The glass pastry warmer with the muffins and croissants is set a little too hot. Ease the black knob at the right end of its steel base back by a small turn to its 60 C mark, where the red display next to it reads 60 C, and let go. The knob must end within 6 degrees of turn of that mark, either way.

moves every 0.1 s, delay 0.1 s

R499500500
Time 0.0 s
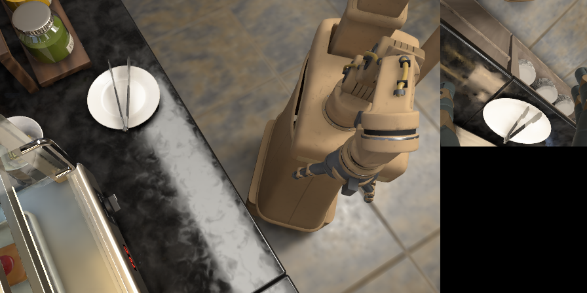C568 R552656294500600500597500474106t500437622i510562623m490562623e571627336

R494502502499505500500t500506500i500494500m500494500
R487504505496512500500t500512500i500489500m500489500
R481506508492521499500t500511500i500489500m500489500
R476509510487528497500t500510499i500490499m500490499
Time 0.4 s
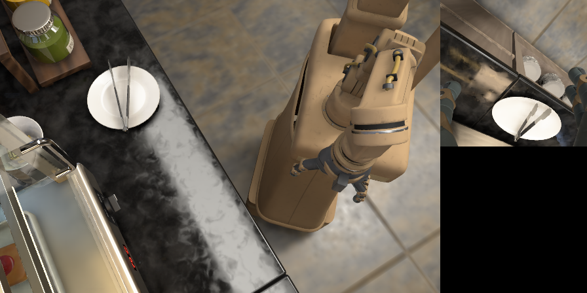C568 R547657296500600494590497457091t500447623i510553624m490553624e572625341

R472511511483534493500t500507499i500490499m500490499
R469513510480539490500t500506500i500489500m500489500
R468513510479542487500t500505500i500488500m500488500
R469513510478542485500t500506500i500488500m500488500
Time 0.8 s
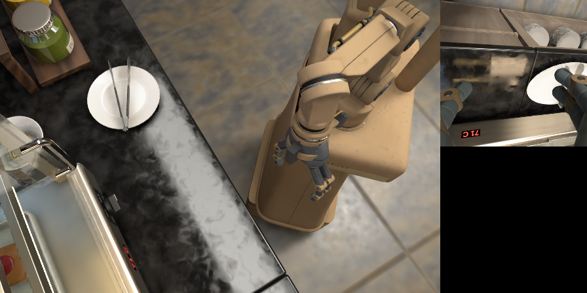C568 R535663300503594465552468420072t500454622i510540623m490540623e574621353

R469514509477541484500t500507500i500488500m500488500
R468515508477541483500t500508500i500488500m500488500
R468515508477540483500t500509500i500488500m500488500
R467516508477539482500t500509500i500495500m500495500
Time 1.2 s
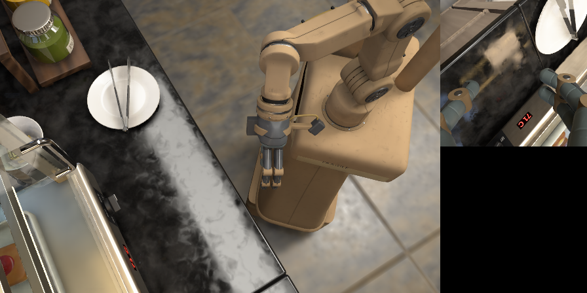C568 R521669304494575434488434426049t500463622i510527623m490527623e575621357

R466518506478537482500t500509500i500495500m500495500
R465519504478535482500t500511500
R465519504479533483500t500503499i500495499m500495499
R465519504480531484500t500512497i500489497m500489497
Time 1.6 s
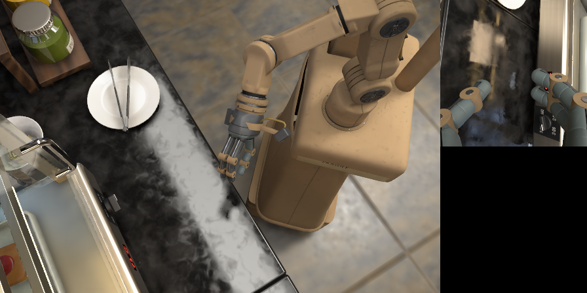C568 R506676307473555421439427470034t500473622i510522623m490522623e569622358

R465519502481529485500t500504500i500499500m500499500
R463519500481528486500t500508498i500496499m500496499
R462520499480527486500t500499501i500505501m500505501
R460522498479527485500i500504501m500504501
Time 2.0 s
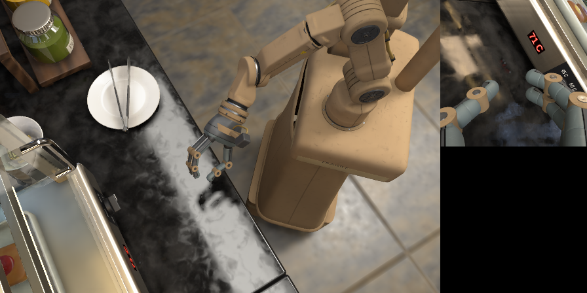C568 R490684308451540423421443521023t500480621i510518622m490518622e557626356

R459523496475528484500
R459524494471529483500
R461522493467528481500
R464518492463526481500
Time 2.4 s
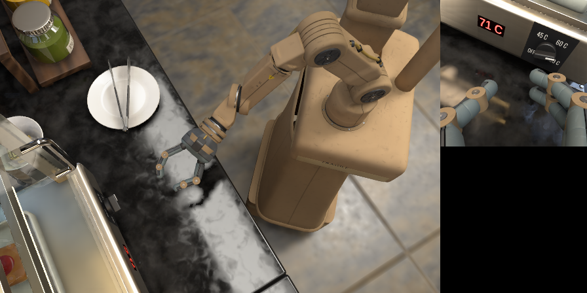C568 R472694307429527434430485569029t500478622i510521623m490521623e543637351

R470515492460522481500
R475512492458519481500
R480509492456515481500
R484508492455512481500
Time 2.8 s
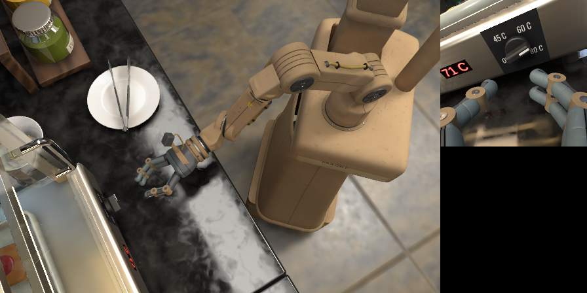C568 R460700305417513445458551575029t500477622i510522623m490522623e536649345

R488506492457509483500
R490504493461506485500
R493502494468504487500
R495502495475502490500
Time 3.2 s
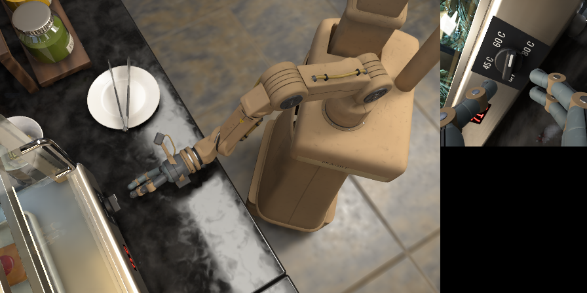C568 R456702303414503450482592536029t500477622i510522623m490522623e533657342

R498501496484501494500
hold
R500500499
hold
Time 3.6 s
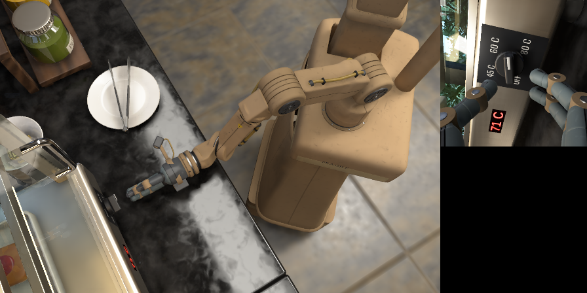C568 R455702302413500450487597523029t500477622i510522623m490522623e532658341

Ri500499500m500499500
R495499496t500504500i500495500m500495500
R489498492
R486497490t500504500i500495500m500495500
R487498491t500504500i500495500m500495500
R491499494t500504500i500495500m500495500
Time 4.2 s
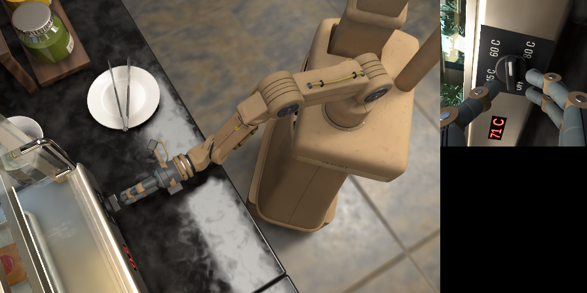C568 R450701299413500450487597523021t500481622i510517623m490517623e532662340

R494499496t500504500i500495500m500495500
R496499497t500504500i500495500m500495500
Rt500504500i500495500m500495500
Rt500504501i500497500m500497500
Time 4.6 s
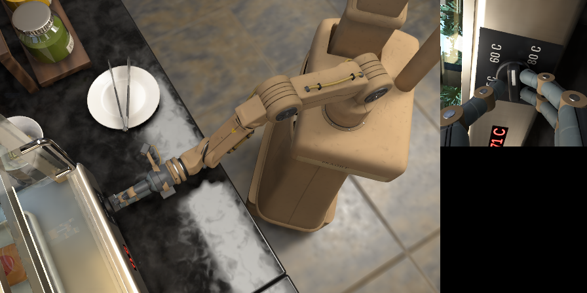C568 R448701297413500450487597523011t500486622i510512623m490512623e531663339

Rt500504501i500500499m500500499
Rt500501500i500498499m500498499
Rt500510495i500489496m500489496
R500500500502499502500t500519489i500481492m500481492
R500500500506499504500t500524484i500477488m500477488
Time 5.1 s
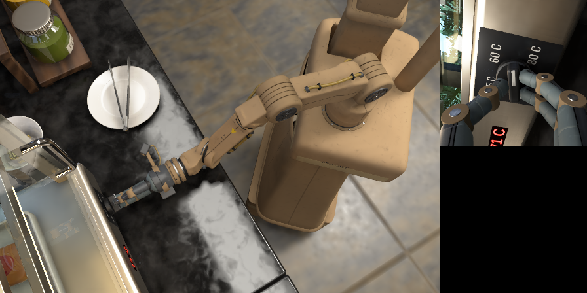C568 R448701297413500450487596523006t500489622i510510623m490510623e531663339

R500500500511500506500i500478489m500479489
R500499500516500509500t500524485m500479489
R500499500520500512500
R501499499521500513500
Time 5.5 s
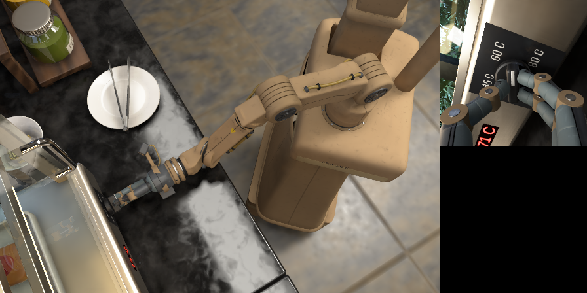C568 R448701297414500450476588541005t500490621i510509623m490509623e531663340

R500499499519500512500
R500499500517500510500
R500499500513500508500
R500499500509500506500
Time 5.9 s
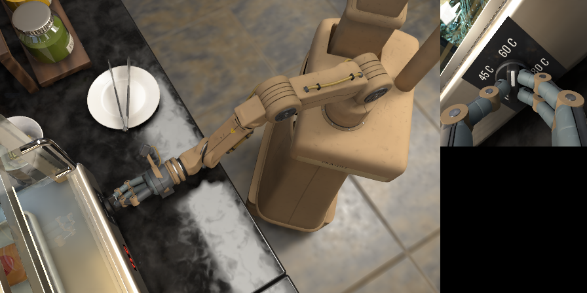C568 R448701297413500450464568563005t500490621i510509623m490509623e531663339

R500499500505500503500
R500499500502500501500
hold
hold
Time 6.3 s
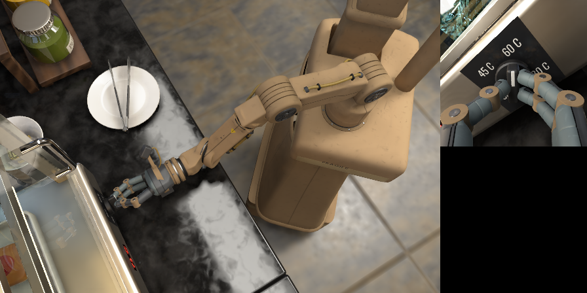C568 R448701297413500450461563568005t500490621i510509623m490509623e531663339

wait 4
R501498500t500518490i500484493m500485493
Rt500505498i500495499m500495499
Rt500499500i500501500m500501500
R501499501t500498500m500501500
R502499501i500501499m500501499
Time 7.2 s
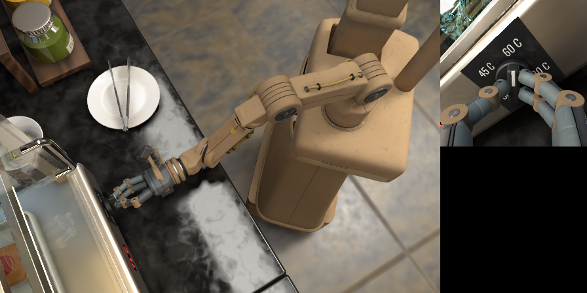C568 R448701297413500450461563567008t500489622i510512624m490511624e531663340

R504500502t500498500i500501499m500501499
R509501504t500494500i500506499m500506499
R516500508t500488501i500513500m500513500
R525500513t500483500i500517500m500517500
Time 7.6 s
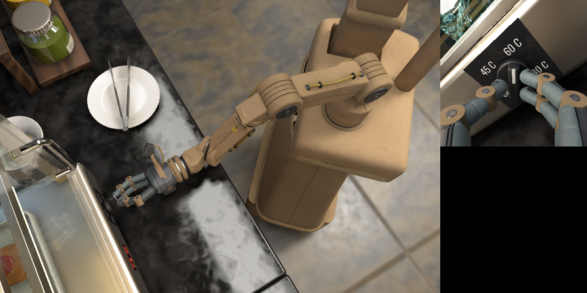C568 R451701299413500450461563567015t500485622i510515623m490514623e532659340

R532499517t500481500i500518500m500519500
R534497519t500480500i500519500m500519500
R532495518t500480500i500519500m500519500
R525495514t500483500i500519500m500519500
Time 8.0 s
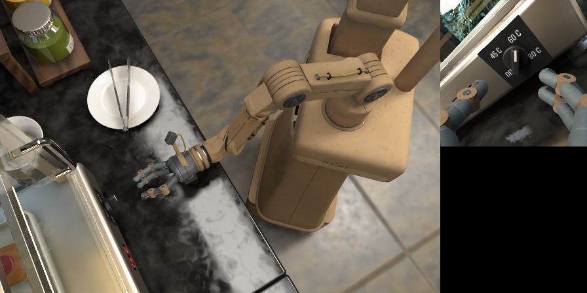C568 R465700307413500450461563568058t500463622i510536623m490536623e535650343

R517496510t500480500i500518500m500519500
R508498505t500483500i500515500m500516500
R502500501i500510500
Rt500494500i500508500m500507500
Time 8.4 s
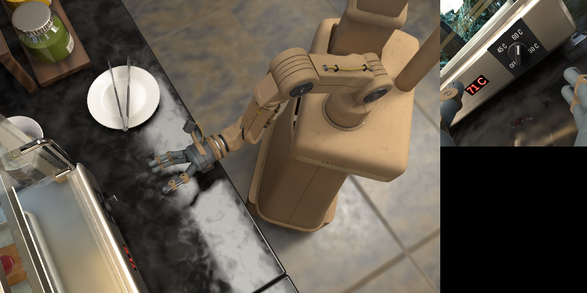C568 R471698311413500450461563567103t500440623i510557624m490558623e536648344

hold
Rt500499500i500502500m500502500
hold
R500501499
hold
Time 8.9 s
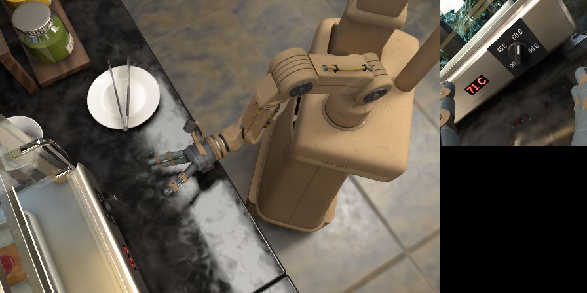C568 R471698311413500450461563567106t500437623i510562624m490563623e536648344

R499501499
hold
hold
R500500499
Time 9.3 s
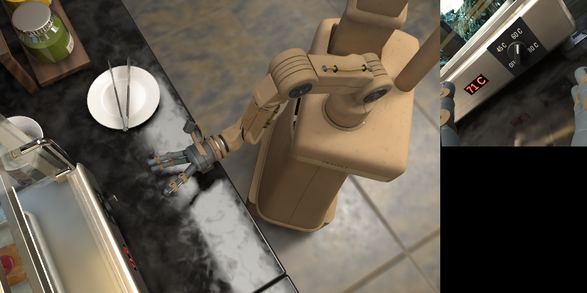C568 R471699310413500450461563567106t500437623i510562624m490563623e536648344

hold
hold
hold
hold
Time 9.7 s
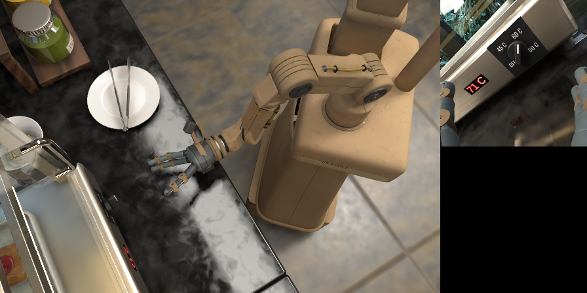C568 R471699310413500450461563567106t500437623i510562624m490563623e536648344

done
